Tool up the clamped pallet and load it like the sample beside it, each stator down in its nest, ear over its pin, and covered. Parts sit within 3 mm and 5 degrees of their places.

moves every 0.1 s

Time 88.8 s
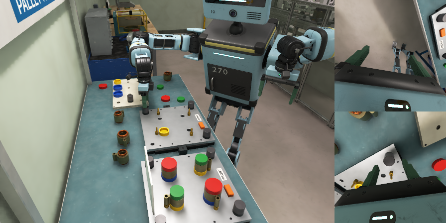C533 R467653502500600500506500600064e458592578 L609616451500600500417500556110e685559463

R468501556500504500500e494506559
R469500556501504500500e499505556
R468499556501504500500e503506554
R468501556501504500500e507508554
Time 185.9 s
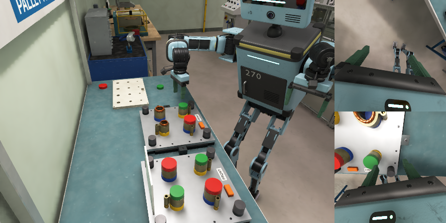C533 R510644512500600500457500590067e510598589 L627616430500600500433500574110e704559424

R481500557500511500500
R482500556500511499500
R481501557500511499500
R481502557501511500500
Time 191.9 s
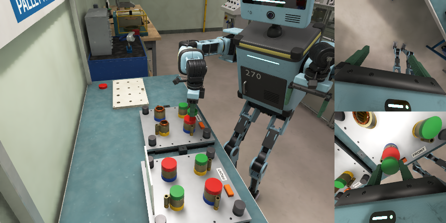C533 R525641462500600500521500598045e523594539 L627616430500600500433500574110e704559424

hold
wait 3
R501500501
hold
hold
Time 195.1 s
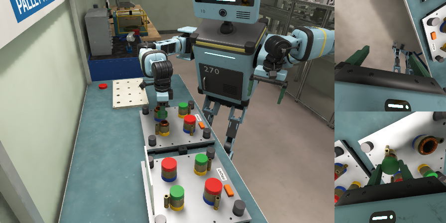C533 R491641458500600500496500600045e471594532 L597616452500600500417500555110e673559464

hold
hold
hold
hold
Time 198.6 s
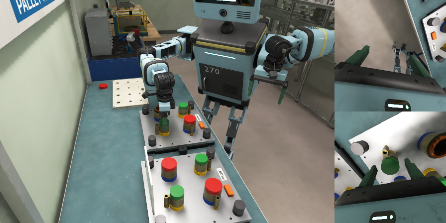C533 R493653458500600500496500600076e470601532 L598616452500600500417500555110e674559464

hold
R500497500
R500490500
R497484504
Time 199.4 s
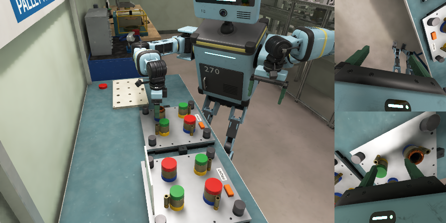C533 R484645469500600500500500600076e461597542 L598616452500600500417500555110e674559464

R462497549501505499500
R463499549501505499500
R463499548501505500500
R462500549501505500500
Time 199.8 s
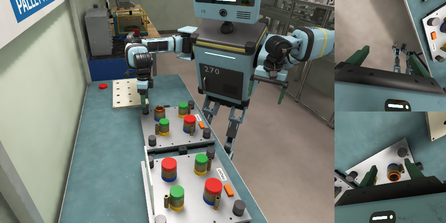C533 R466644493500600500508500600076e449597564 L598616452500600500417500555110e674559464

R462501549500505500500e485499555
R463500548500504500500
R463499548501504500500
R462500548501505500500
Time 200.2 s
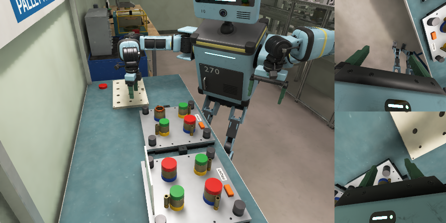C533 R451644512500600500514500599076e444598588 L598616452500600500417500555110e674559464

R462501548500505500500
R462500548500505500500
R463500548501505500500
R462500548501504500500
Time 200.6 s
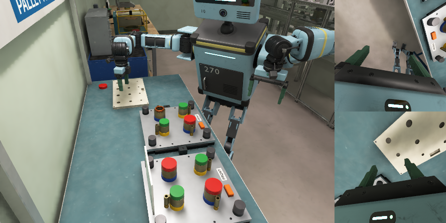C533 R435644533500600500521500598076e445599609 L598616452500600500417500555110e674559464

R462500547500504500500
R462500548500505500500
R462501548501505500500
R462503547501505500500
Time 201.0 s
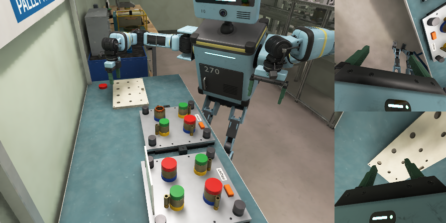C533 R416644557500600500529500596076e450600624 L598616452500600500417500555110e674559464

R462506548500505500500
R462509548500505500500
R463512548500504501500
R463516546500504501500
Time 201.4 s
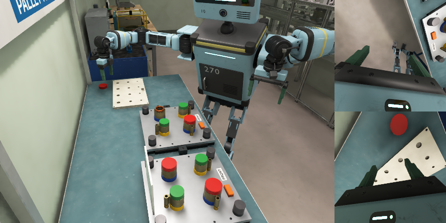C533 R400649578500600500535500594076e453600632 L598616452500600500417500555110e674559464

R465520545501505500500
R469524539501505500500
R477526529500505501500
R485525519500504501500
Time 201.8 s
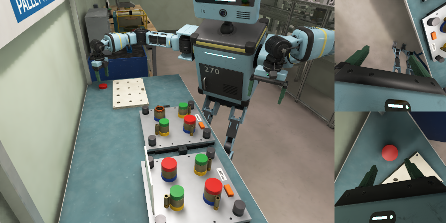C533 R388659593500600500542500591076e454601633 L598616452500600500417500555110e674559464

R492520510500503501500
R496514503500503501500
R499507501
hold
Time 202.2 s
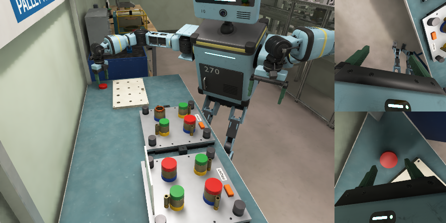C533 R386664595500600500545500589076e454602632 L598616452500600500417500555110e674559464

hold
hold
R498512498
R496523497
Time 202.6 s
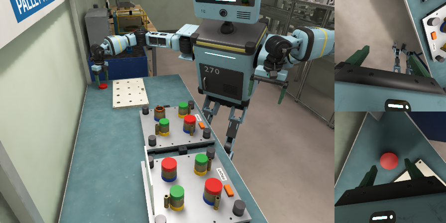C533 R386668595500600500545500589076e453602632 L598616452500600500417500555110e674559464

R497525498
R499520500500500499500
R501512500
hold
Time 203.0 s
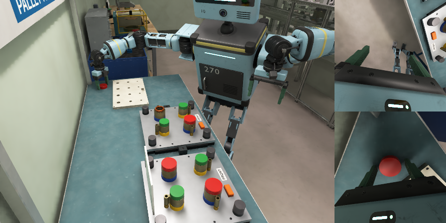C533 R386675594500600500545500589076e452604629 L598616452500600500417500555110e674559464

hold
hold
R500500500500500500460
R500500500500500500460
R500500500500500500460
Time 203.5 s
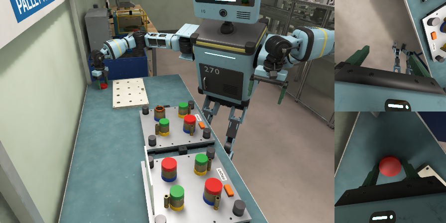C533 R386675594500600500545500589057e452604629 L598616452500600500417500555110e674559464

R500500500500500500460
R500498500500500500490
R500492500500500500490
R501485499500500500490
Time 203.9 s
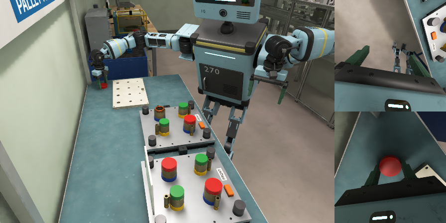C533 R386673594500600500545500589056e452603630 L598616452500600500417500555110e674559464

R505476494500501501500
R512469487
R523467476500501500500
R532468467500501499500
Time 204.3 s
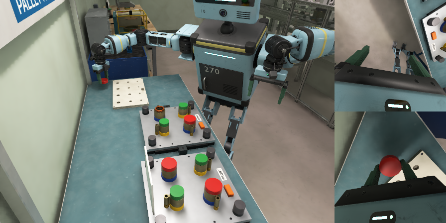C533 R391661588499600500546501589056e454601633 L598616452500600500417500555110e674559464

R537472462500501499500
R540477459500501499500
R541482457500501499500
R542486456500501499500
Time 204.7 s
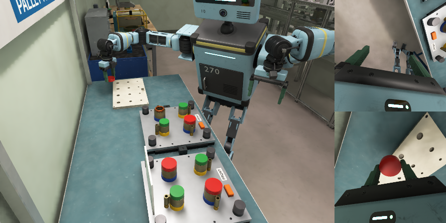C533 R408650571499600500547500588056e454600633 L598616452500600500417500555110e673559464

R542490456500501499500
R543492455500501499500
R543495456500501499500
R543497456500501500500e489501473
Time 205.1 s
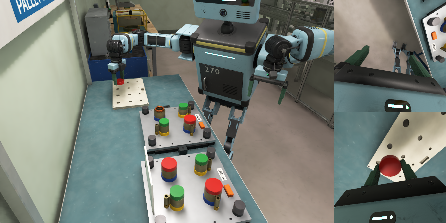C533 R424647554500600500549500587056e450602624 L598616452500600500417500555110e673559464

R543498455499501500500e489499468
R542498456499501500500e490500465
R542500457500501499500e491503459
R542500456500501499500e492503455
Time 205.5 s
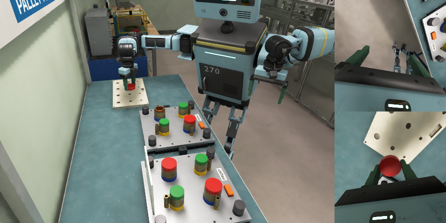C533 R445646532500600500550500586056e445602608 L598616452500600500417500555110e674558464

R542501456500501500500e494502453
R543500456500501500500
R543499456499501500500
R543500456
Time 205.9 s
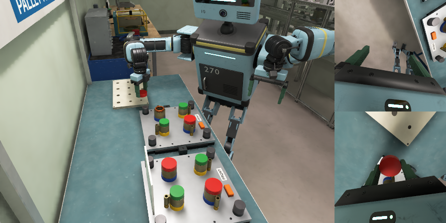C533 R464646513500600500552500586056e444603586 L598616452500600500417500555110e674559464

R542501456500501500500
R540501458
R535502464499501500500e514498456
R528503471499501500500
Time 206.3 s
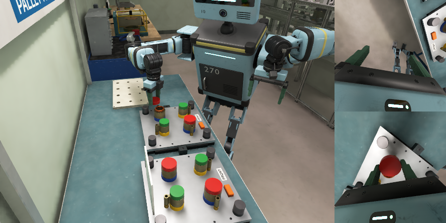C533 R481647495500600501553500585056e449603563 L598616451500600500417500555110e673559464

R518504480
R511504488
R505502495499501500500
hold
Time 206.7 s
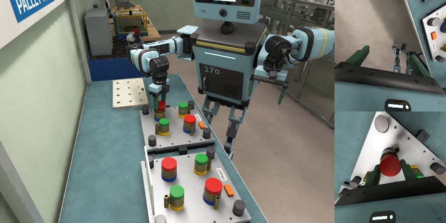C533 R487648488500600500554500584056e452604556 L598616452500600500417500555110e674559464

hold
R500500500
hold
R499502500
R498503500
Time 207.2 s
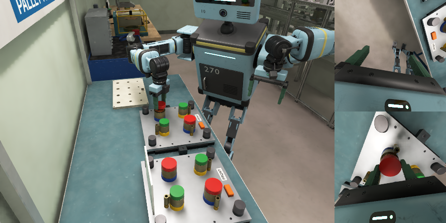C533 R487648488500600500554500584056e452604557 L598616452500600500417500555110e674559464

R498504500
R499505500
R500506500
R500505500
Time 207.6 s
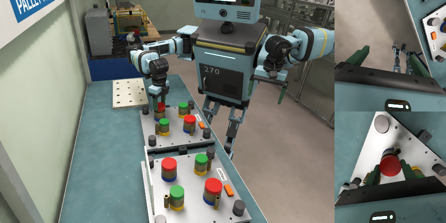C533 R486650488500600500554500584056e452605557 L598616452500600500417500555110e674559464

R500505500
R500505500
R500505500
R500504500
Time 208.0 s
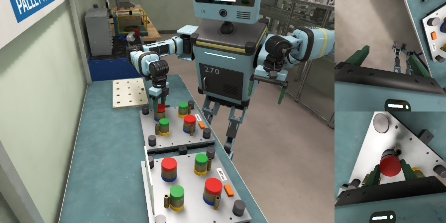C533 R486652488500600500554500584056e452606557 L598616452500600500417500555110e674559464

R500503500
hold
hold
R500500500500500500534
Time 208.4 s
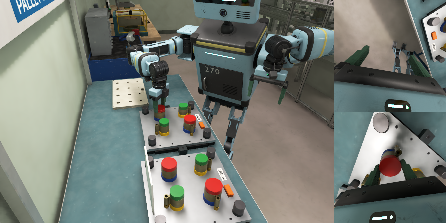C533 R486653488500600500554500584056e452606557 L598616452500600500417500555110e674559464

hold
hold
hold
hold
hold
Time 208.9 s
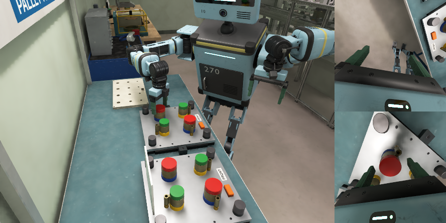C533 R486653488500600500554500584090e452606557 L598616452500600500417500555110e674559464

R500497500
R500491500
R501481500
R502471500
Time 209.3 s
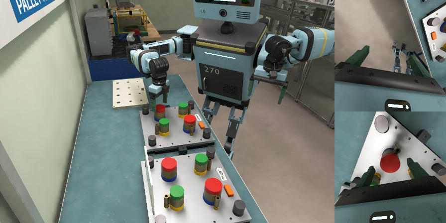C533 R486647488500600500554500584090e452604557 L598616452500600500417500555110e674559464

R510463502
R520459504e504472493
R531460506e508465489
R541465508501500500500e511469486
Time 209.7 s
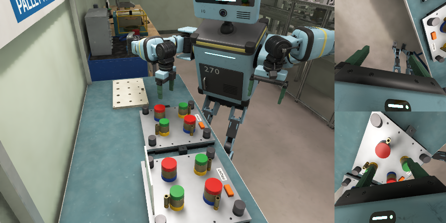C533 R497630490500600500554501584090e454593554 L598616452500600500417500555110e674559464

R547475509e514470484
R550484510e516475482
R547492510e516485481
R540497508e515492482
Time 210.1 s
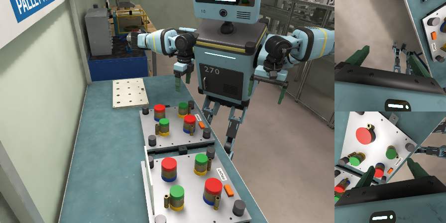C533 R516624494499600500554500584090e461583546 L598616452500600500417500555110e673559464

R530500506
R520500504
R511500502
hold
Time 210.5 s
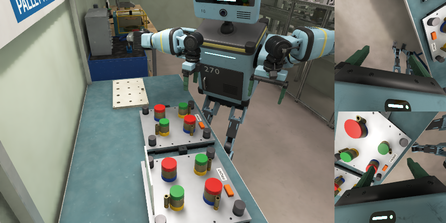C533 R525624496500600500554500584090e464581541 L598616452500600500417500555110e673559464

R501500500
hold
hold
hold
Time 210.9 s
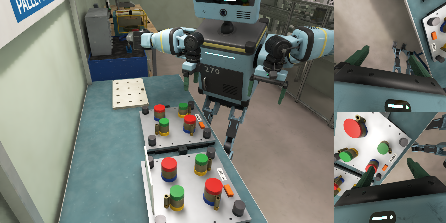C533 R525624496500600500554500584090e465582541 L598616452500600500417500555110e674559464

hold
hold
hold
hold
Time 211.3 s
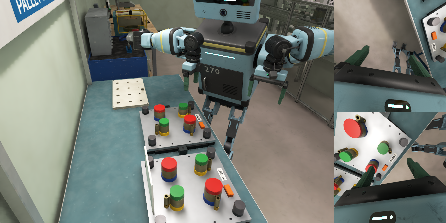C533 R525624496500600500554500584090e465582541 L598616452500600500417500555110e674559464

done
